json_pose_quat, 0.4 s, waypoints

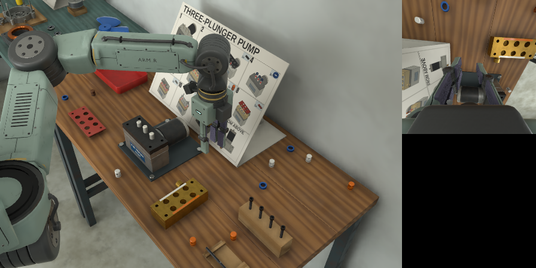R 683 91 115, -1 0 -100, -99 -16 0, 32. Base. Camera 258 -492 826, 41 60 -69, 82 -57 -1
{"arm": {"position": [0.683, 0.091, 0.115], "rotation": [0.001, 0.762, -0.647, -0.003], "gripper": 0.032}, "base": [0.000, 0.000, 0.000]}

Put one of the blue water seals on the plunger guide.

{"arm": {"position": [0.764, -0.022, 0.061], "rotation": [-0.002, 0.783, -0.622, 0.001]}}
